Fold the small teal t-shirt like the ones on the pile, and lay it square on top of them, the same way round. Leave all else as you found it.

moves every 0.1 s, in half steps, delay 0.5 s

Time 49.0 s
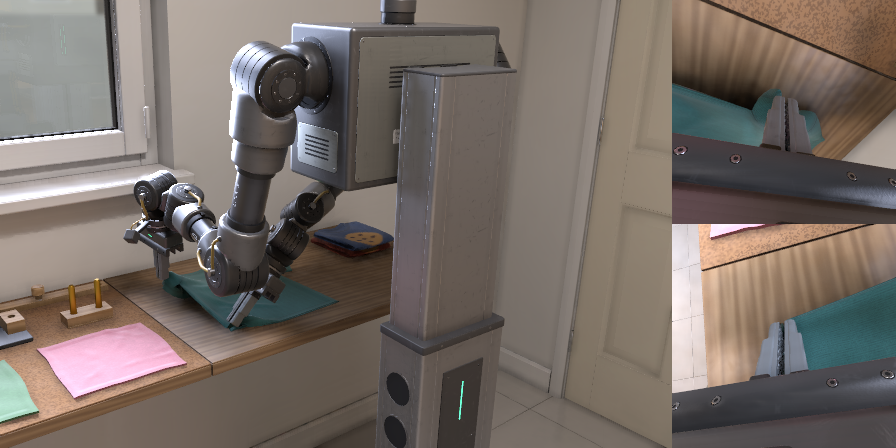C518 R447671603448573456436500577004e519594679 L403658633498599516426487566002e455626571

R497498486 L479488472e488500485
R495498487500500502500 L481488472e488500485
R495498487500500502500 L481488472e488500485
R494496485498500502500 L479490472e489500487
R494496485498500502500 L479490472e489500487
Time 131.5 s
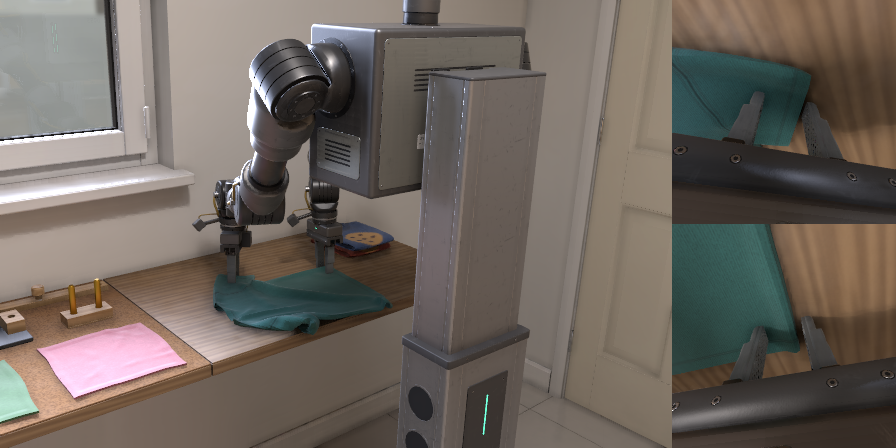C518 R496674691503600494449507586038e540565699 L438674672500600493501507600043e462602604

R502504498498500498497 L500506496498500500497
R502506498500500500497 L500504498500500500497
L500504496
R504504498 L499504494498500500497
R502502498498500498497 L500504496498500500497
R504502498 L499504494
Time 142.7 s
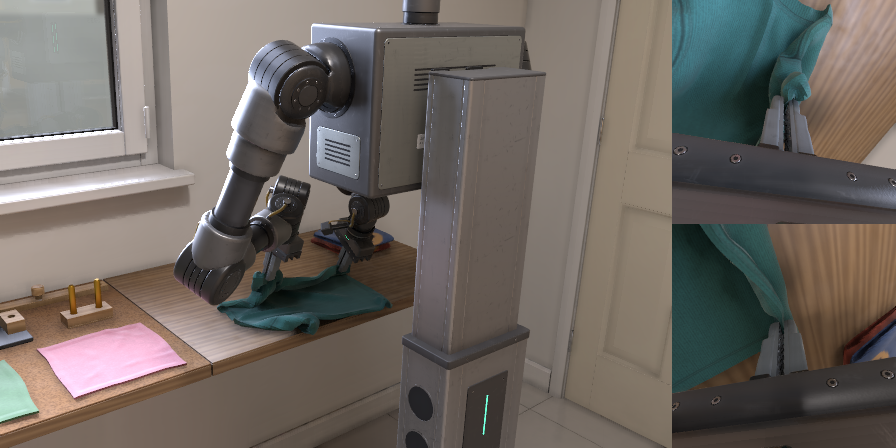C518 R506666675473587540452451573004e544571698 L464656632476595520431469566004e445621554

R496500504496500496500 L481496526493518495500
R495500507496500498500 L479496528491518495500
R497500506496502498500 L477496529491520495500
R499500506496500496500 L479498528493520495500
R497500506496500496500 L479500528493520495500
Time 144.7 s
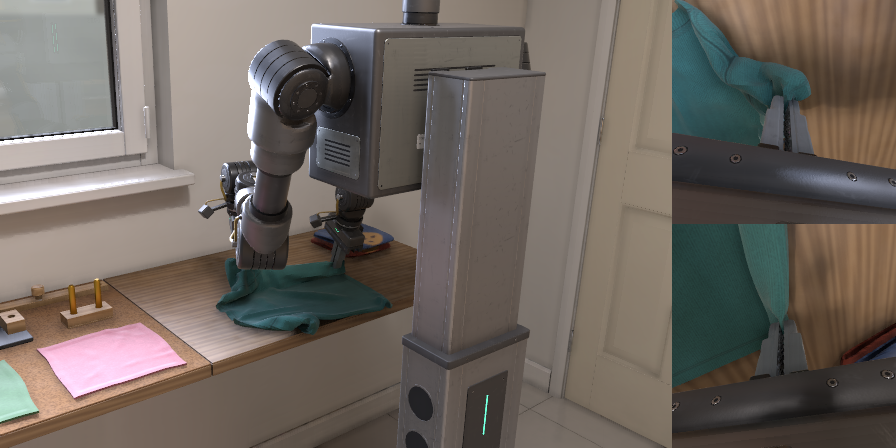C518 R502666681481594529449465579004e547564702 L445658658499600503479496598004e466618582

hold
hold
hold
R500500496 L503498492502496502500
R501500494502500502500 L504498485502492504500
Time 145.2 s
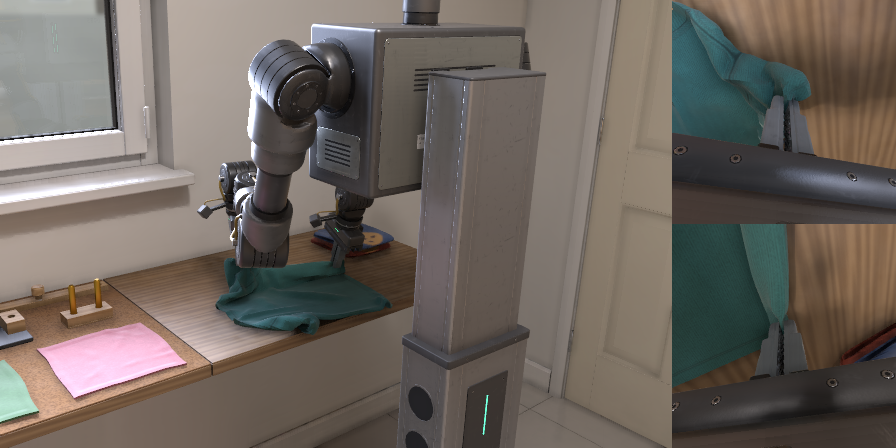C518 R502666681481594529449465579004e547564702 L445658658499600503480497598004e466617583

R501498494 L508498481504490504500
R503498494504500502500 L510498481504490504500
R501498494504500502500 L512500481506488503500
R503500494504500504500 L510500481506488503500
R503500494504500504500 L510502479506486503500
R503500494504498504500 L510502479506486503500
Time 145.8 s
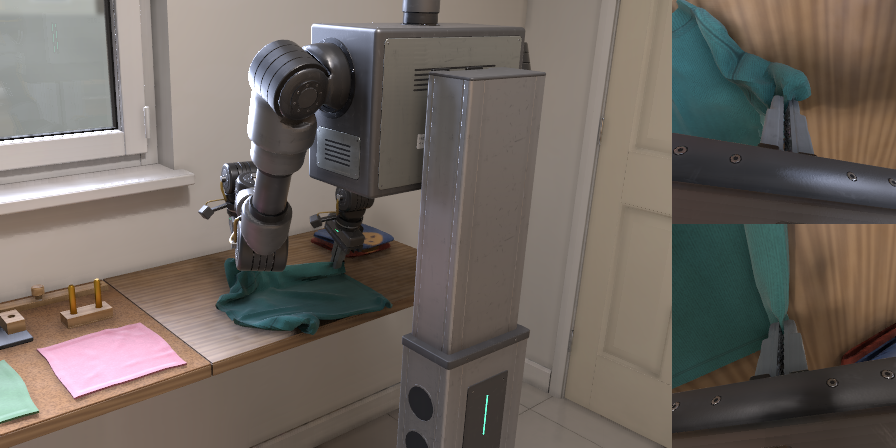C518 R502666681481594530449465579004e547565702 L445658657498600505476495597004e466618581

R503500492504498504500 L511504475506486503500
R503500492506500503500 L511504475506486503500
R503500492506500503500 L513504474506486503500
R503500494506500503500 L513502474506484503500
R503502494504500504500 L511502475507484505500
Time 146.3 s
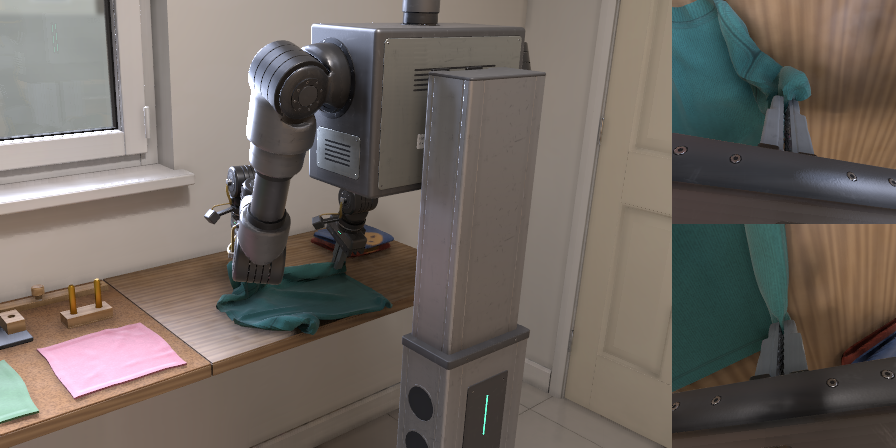C518 R503666679478592533450461577004e546566701 L448658652494599510466489594004e465621574

R503502494504500504500 L514502476507484505500
R503502494504500504500 L514504476508484503500
R505502493506500503500 L514506476508484503500
R503502494 L514508478506484503500
R503502494506500503500 L512508479507486505500
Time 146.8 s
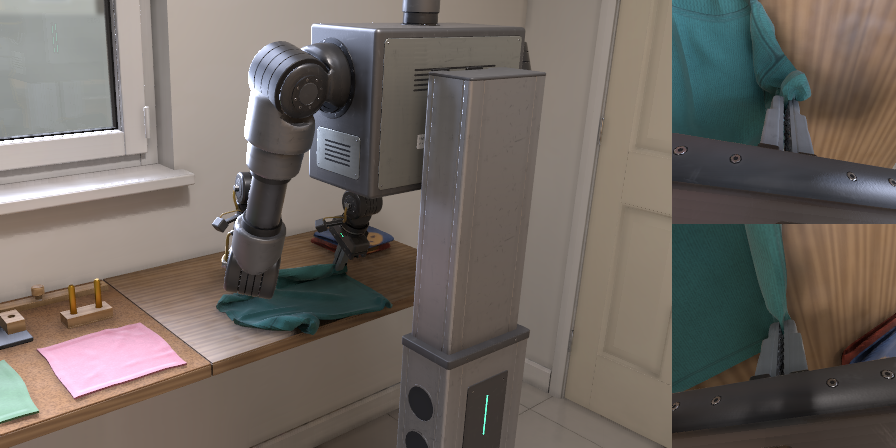C518 R504666678476590537451456575004e545568700 L451659645489598514455482588004e463624565

R504502496 L514506478507486505500
R505504493504500504500 L516508478506484503500
R503504494504498504500 L516508480508484503500
R505504493506498503500 L514510480506486503500
R503502494 L514510482506488503500
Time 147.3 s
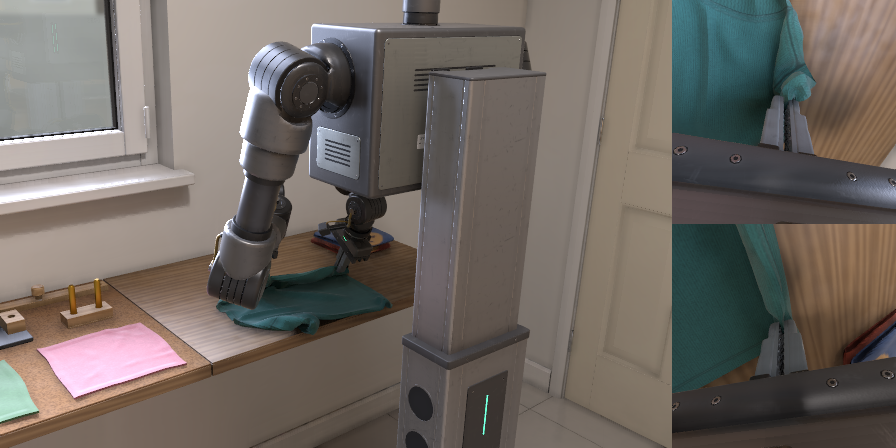C518 R505666676473587541452451573004e544571698 L454660640483597519445475580004e458625556

R503502494504500504500e491510489 L514510484506488503500
R502504496504500504500 L512510485506488503500
R504504498504500502500 L510510485506488501500
R502502498504500502500 L511510487504488502500
R502502498 L509508489504490502500
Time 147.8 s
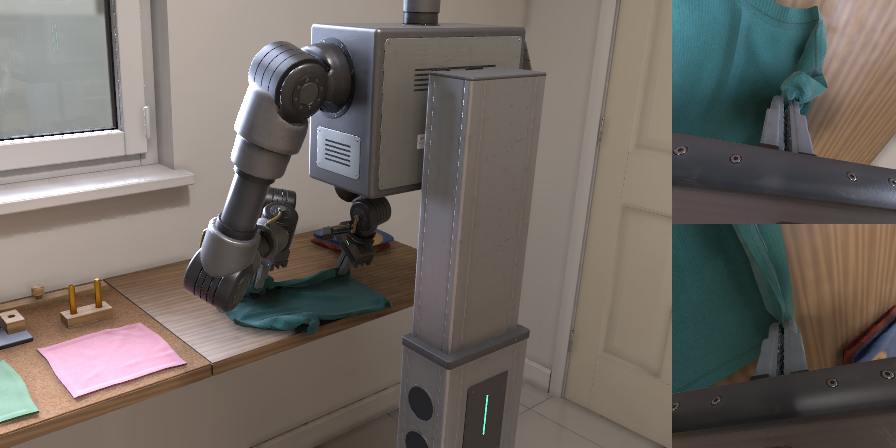C518 R506667674470585544453447570004e543574696 L458662635477595522436468570004e450623551

R502500498502500502500 L505504491502494502500
hold
hold
hold
hold
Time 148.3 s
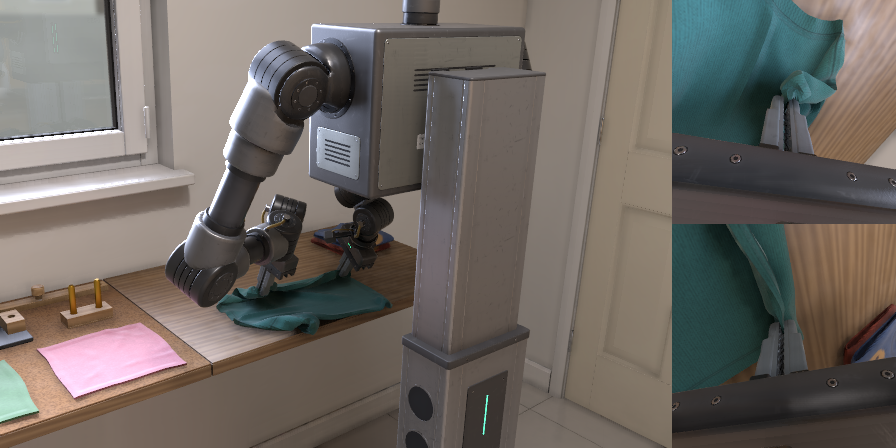C518 R506668673469583547454444569004e542576694 L460665631472593524430463562004e442620550

R500502500 L506500497500498500500
R502502498502500500500 L509500493502496502500
R502502496502500502500 L511498491502494502500
R501502494 L509500491502494502500
R502502496502500502500 L511502491500494502500
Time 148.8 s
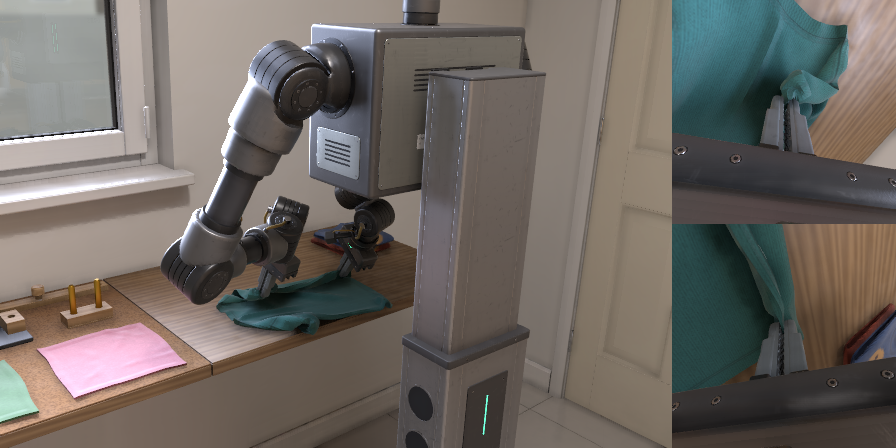C518 R506668673468582547454443568004e542577694 L461665630471593524429463560004e440619551

R504502498502500502500 L509504493502494504500
R504502498502500502500 L509504493502494502500
R504504498502500502500 L509506491502494502500
R502504496504500502500 L511508491500494502500
R504504498 L509506491502492502500
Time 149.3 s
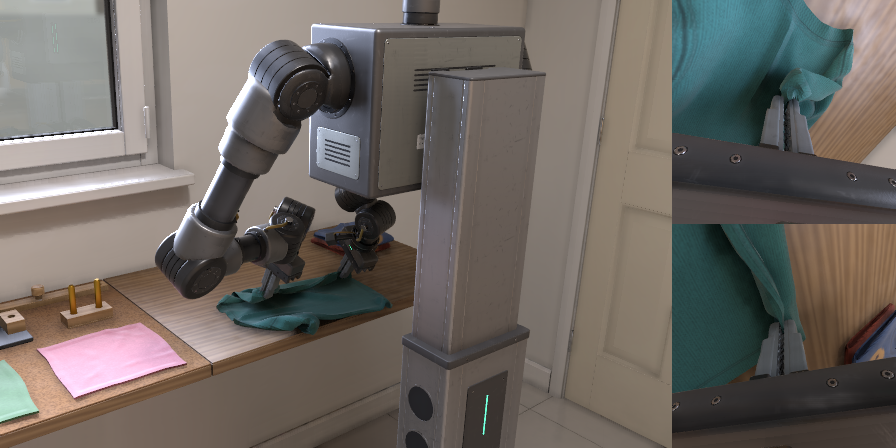C518 R507669672468581548455442568004e542579693 L463665629469592524428461557004e437617553

R504502498502502502500 L507506493502494502500
R504502498502502502500 L507508493502494502500
R502502498502500502500 L507508493500494502500
R500502498 L507506493500496502500
L504504496500498502500
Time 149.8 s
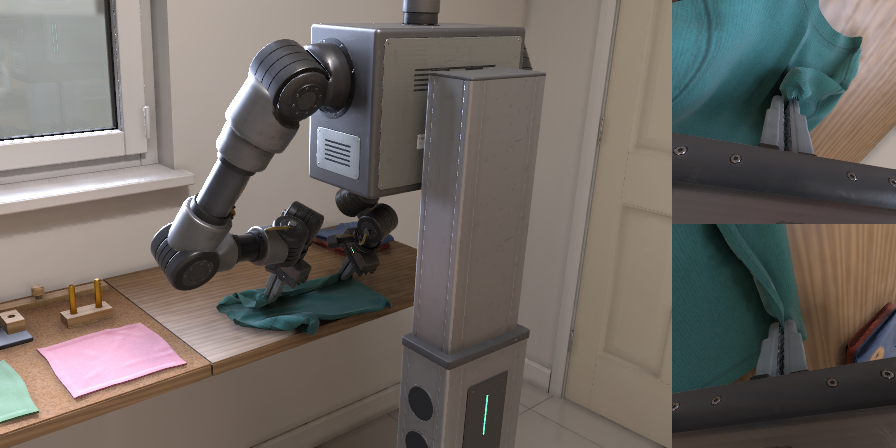C518 R507669672467580550455440566004e542582691 L465666627466591524426458552004e434615557

hold
hold
hold
R502500500493500495514 L502500498500502498505
R504500500487500491509e491456525 L504500498500504498509
